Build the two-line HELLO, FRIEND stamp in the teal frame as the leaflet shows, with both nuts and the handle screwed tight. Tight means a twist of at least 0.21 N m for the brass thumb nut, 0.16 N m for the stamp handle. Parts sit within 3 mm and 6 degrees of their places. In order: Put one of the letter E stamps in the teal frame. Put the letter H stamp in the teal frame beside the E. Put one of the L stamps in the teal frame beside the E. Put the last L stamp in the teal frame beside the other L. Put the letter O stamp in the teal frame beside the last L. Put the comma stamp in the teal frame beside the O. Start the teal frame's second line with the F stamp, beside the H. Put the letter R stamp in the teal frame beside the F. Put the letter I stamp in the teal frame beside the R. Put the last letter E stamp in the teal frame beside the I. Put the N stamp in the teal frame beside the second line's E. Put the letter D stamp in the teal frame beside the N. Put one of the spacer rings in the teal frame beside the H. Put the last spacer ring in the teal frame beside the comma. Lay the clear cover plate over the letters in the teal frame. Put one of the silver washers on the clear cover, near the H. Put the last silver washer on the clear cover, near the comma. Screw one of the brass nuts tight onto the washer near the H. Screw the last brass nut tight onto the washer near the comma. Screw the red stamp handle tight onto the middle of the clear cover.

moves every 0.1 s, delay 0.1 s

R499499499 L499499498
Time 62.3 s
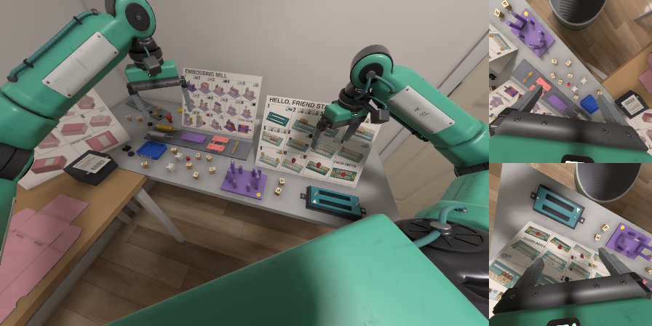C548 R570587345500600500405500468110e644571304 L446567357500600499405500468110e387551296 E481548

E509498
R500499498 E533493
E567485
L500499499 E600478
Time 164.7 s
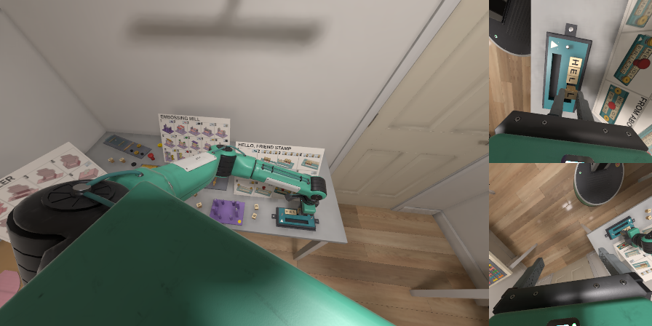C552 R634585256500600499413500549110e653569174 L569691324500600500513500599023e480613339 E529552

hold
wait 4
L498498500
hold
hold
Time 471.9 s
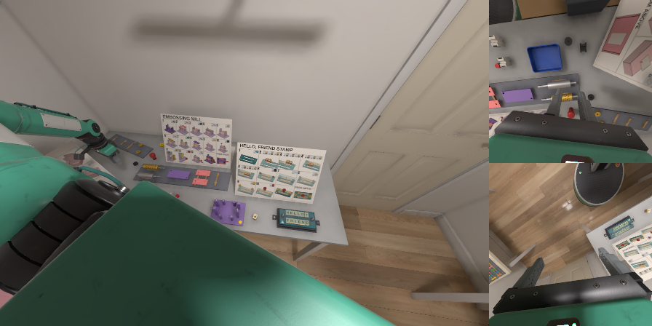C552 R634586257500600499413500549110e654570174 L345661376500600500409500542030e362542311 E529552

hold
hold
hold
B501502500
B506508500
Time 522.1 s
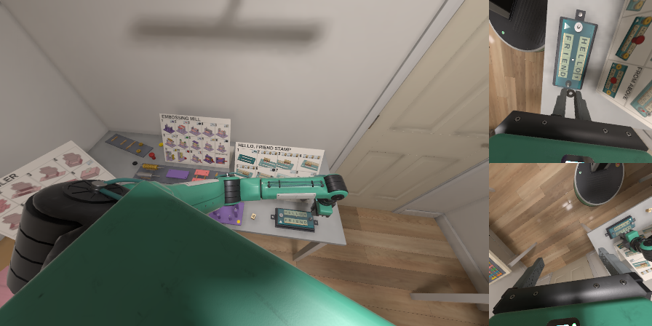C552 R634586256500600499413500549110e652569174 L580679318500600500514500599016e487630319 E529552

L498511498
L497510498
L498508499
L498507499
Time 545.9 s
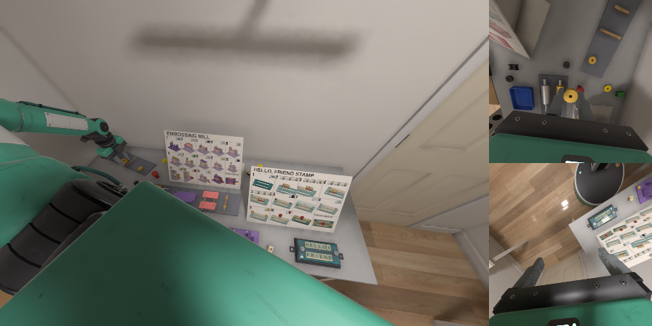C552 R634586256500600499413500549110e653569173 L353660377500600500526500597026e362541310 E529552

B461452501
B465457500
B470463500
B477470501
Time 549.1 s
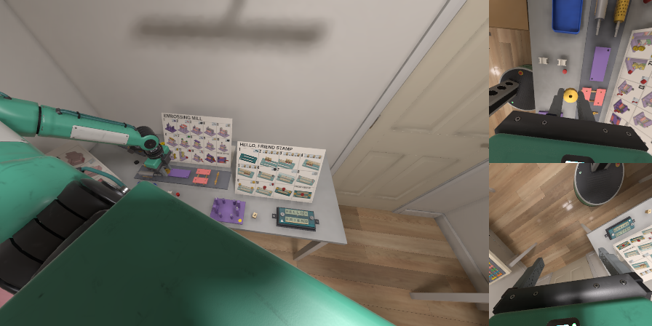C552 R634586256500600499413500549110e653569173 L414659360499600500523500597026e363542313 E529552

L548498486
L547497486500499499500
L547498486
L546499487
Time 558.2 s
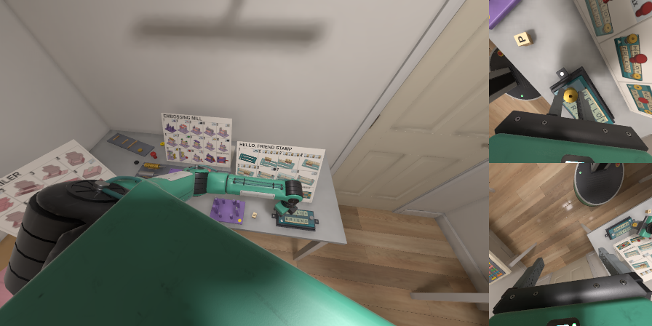C552 R634587256500600499413500549110e653569173 L548694323500600500581500558025e455631330 E529552

L498502500500518501500
L498502500500519501500
L498502499500519500500
L498502499500519500500
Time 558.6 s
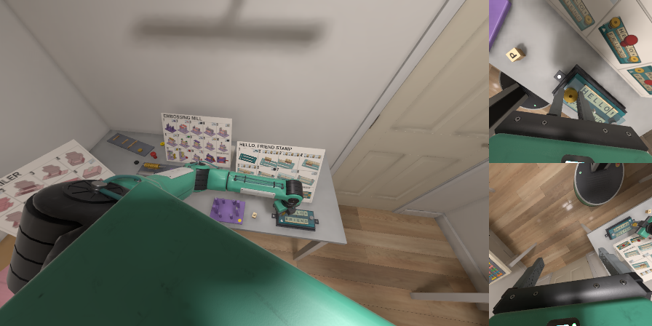C552 R634587256500600499413500549110e653569173 L548694323500600500594500534025e456628333 E529552

L498502499500518500500
L498502499499518500500
L498502499499519500500
L499502499500519500500
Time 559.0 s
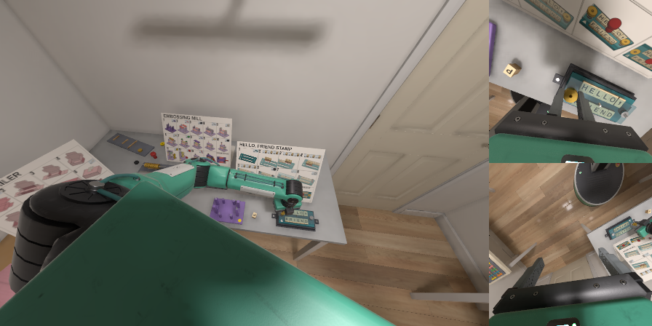C552 R634586256500600499413500549110e653569173 L548694323500600500600500508025e457625335 E529552

L499502499500518500500
L498502499500518500500
L498502500500519500500
L498502500500519500500
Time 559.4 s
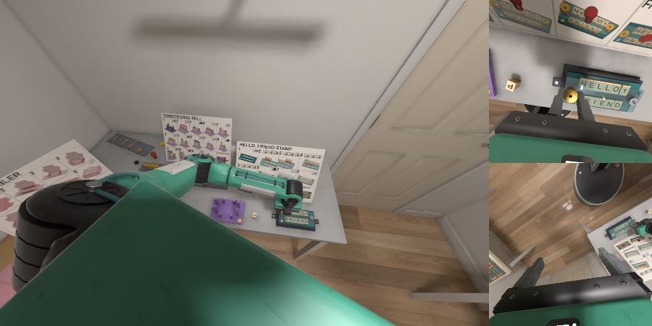C552 R634587256500600499413500549110e653569173 L548694322500600500598500482025e457623337 E529552

L498502500500519500500
L498502500500519500500
L498502500500518500500
L498502500500518500500
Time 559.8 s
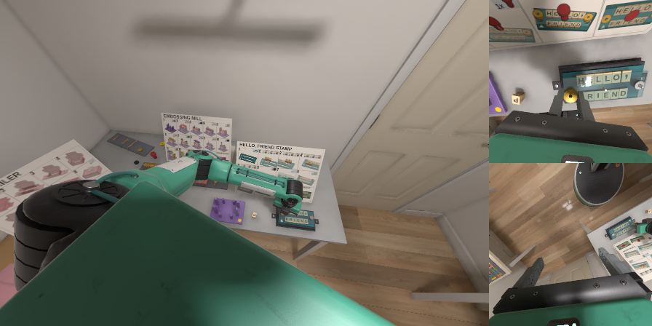C552 R634586256500600499413500549110e653569173 L548694322500600500590500456025e458620340 E529552

L498502500500519500500
L498502500500519500500
L499502500500518500500
L498502500500518500500
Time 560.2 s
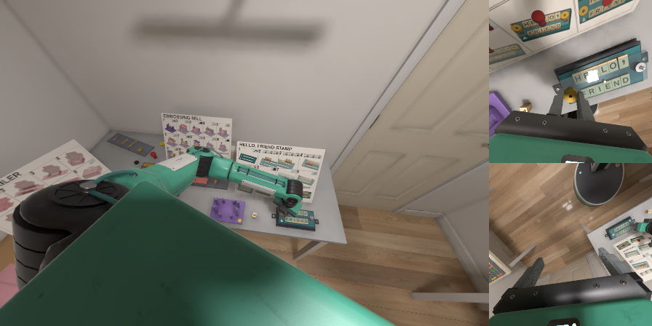C552 R634587256500600499413500549110e652569173 L548694323500600500575500434025e459617342 E529552

L498502500500519500500
L498502500500519500500
L499502500500518500500
L499502500500518500500
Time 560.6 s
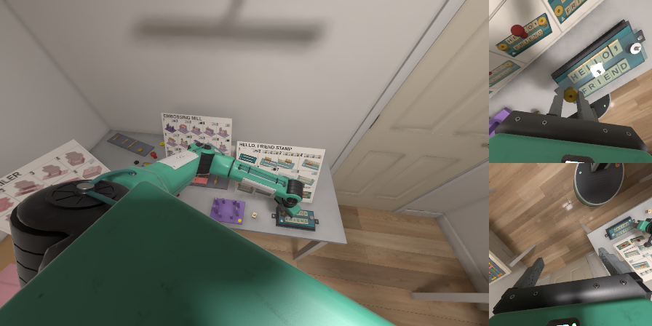C552 R634587256500600499413500549110e652569173 L548694323500600500555500416025e461615344 E529552

L499502500500517500500
L498502500500513500500
L498502500500510500500
hold
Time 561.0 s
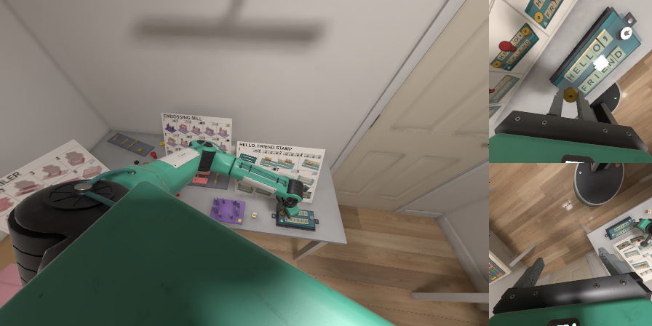C552 R634587256500600499413500549110e652569173 L548694323500600499536499407025e462612345 E529552

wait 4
L498500500
L498499500
L498498500
hold
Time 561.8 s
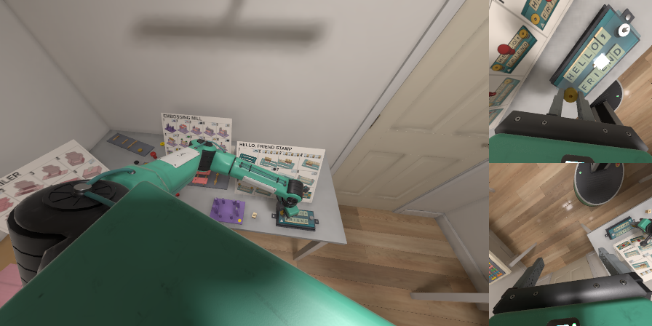C552 R634586256500600499413500549110e652569173 L548693323500600499533500406025e462612345 E529552

L499498499
hold
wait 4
L500499499
L500500499
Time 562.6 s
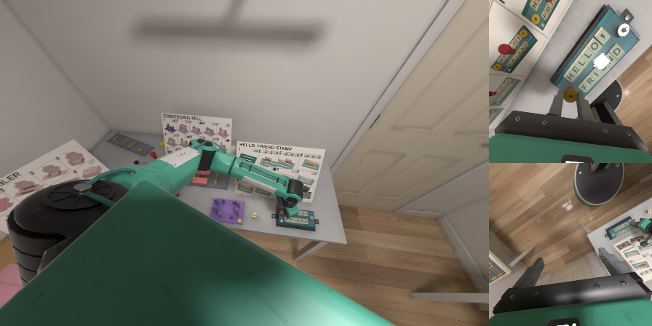C552 R634586256500600499413500549110e652569173 L548693322500600499533500406025e462612345 E529552

L499501499
hold
L499501500
L499501500
hold
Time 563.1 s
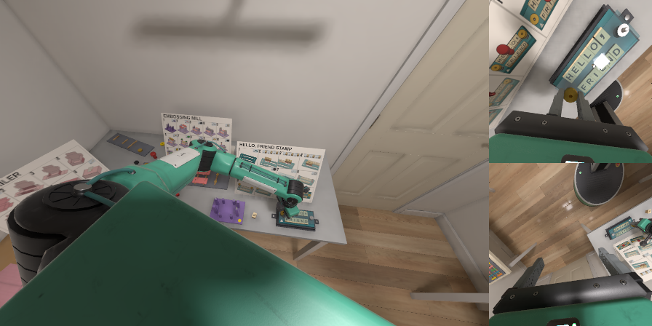C552 R634586256500600499413500549110e653569173 L548694322500600499533500406025e462612345 E529552

hold
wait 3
L499500501
hold
hold
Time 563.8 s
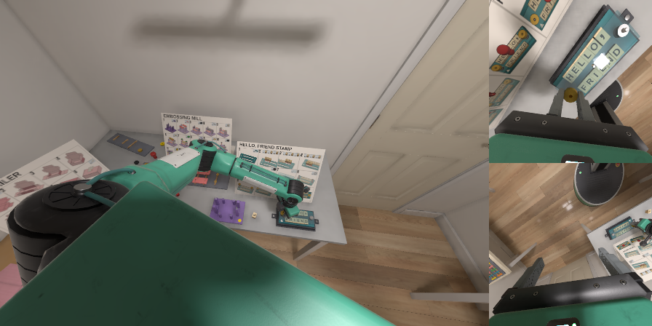C552 R634587256500600499413500549110e652569173 L548694323500600499533500406025e462612345 E529552

hold
L498500500500497499500
L498500500500492499500
L498500500500487500500
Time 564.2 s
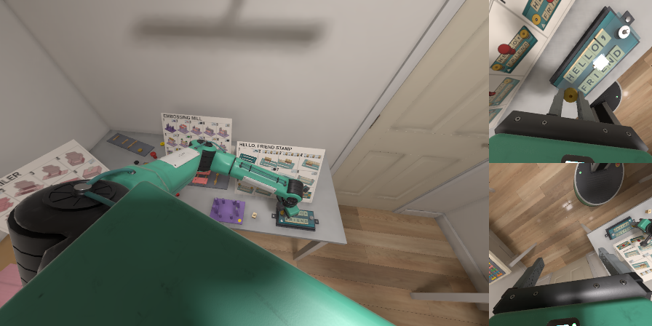C552 R634587256500600499413500549110e652569173 L548694323500600499536499407025e462612345 E529552

L499500499500484501500
L499500499501482500500
L499501499501482500500
L499501499500482500500
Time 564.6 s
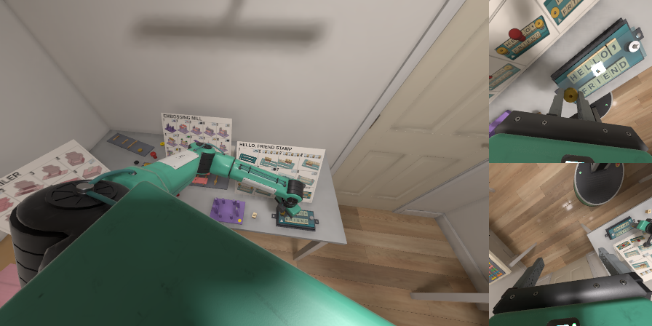C552 R634586256500600499413500549110e652569173 L548694323500600500559500420025e461615343 E529552

L499501499500481500500
L498500499500481500500
L498500500500482500500
L498501500500482500500
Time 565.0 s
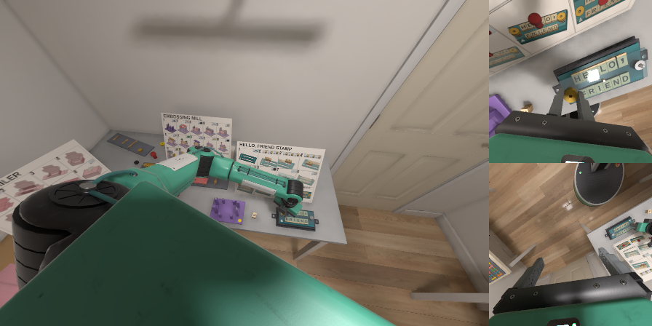C552 R634587256500600499413500549110e652569173 L548694322500600500577500436025e460617342 E529552

L499501500500482500500
L499501500500482500500
L499501500500482500500
L499501500500481500500
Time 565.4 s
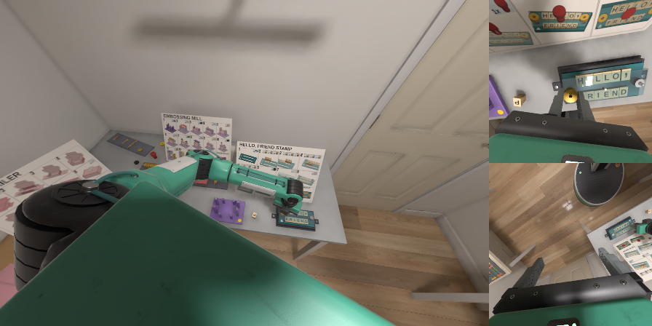C552 R634586256500600499413500549110e653569173 L548694323500600500591500458025e459620340 E529552

L499501500500481500500
L499501500500482500500
L498501500501482500500
L498501499501482500500
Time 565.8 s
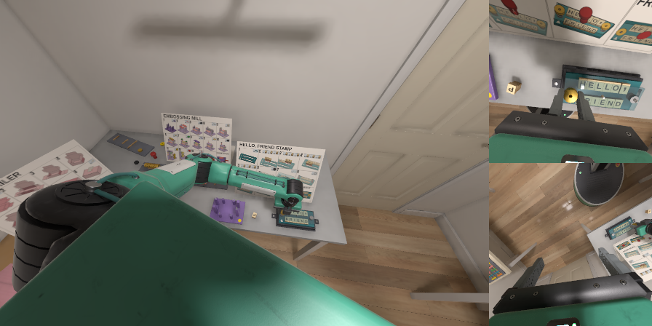C552 R634587256500600499413500549110e653569173 L548694323500600500599500484025e458622338 E529552

L499501499500482500500
L499501499500482500500
L499501499500481500500
L499501498500481500500
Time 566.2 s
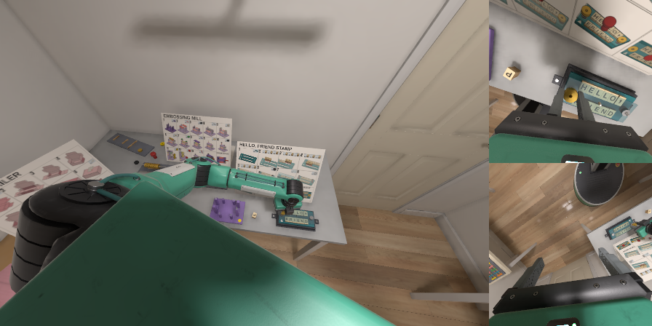C552 R634586256500600499413500549110e653569173 L548694323500600500599500511025e457625335 E529552

L498501498500482500500
L498501499500482500500
L498501499500482500500
L499501499500482500500
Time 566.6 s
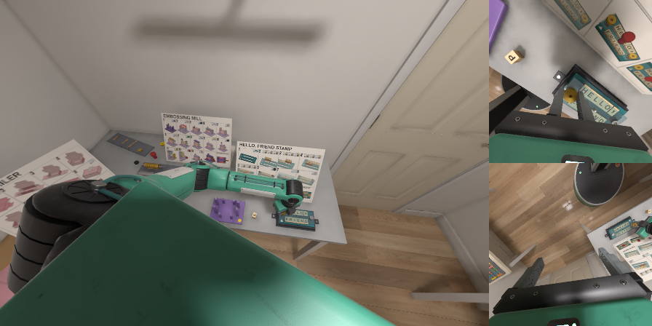C552 R634587256500600499413500549110e652569173 L548694323500600500593500537025e456628333 E529552

L499501499500482500500
L500501500500481500500
L500501500500481500500
L499501500500482500500
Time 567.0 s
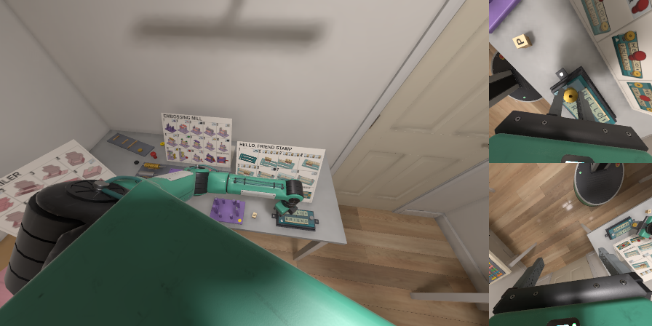C552 R634586256500600499413500549110e653569173 L548694323499600500580501560025e456630330 E529552

L498501499500482499500
L498501499500482499500
L498501499500482500500
L498501499500482501500
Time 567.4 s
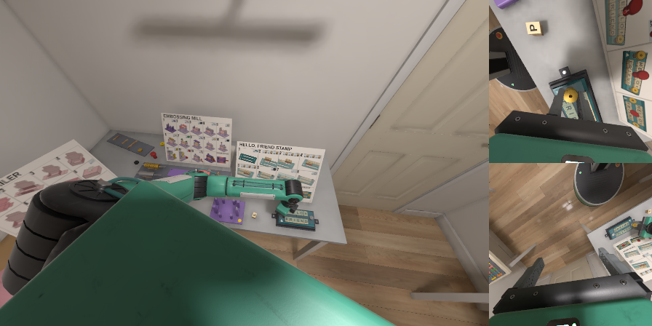C552 R634587256500600499413500549110e653569173 L548694323500600500561500579025e455633327 E529552

L498501499500482500500
L499501499500481500500
L499501499500481500500
L499501499500483500500
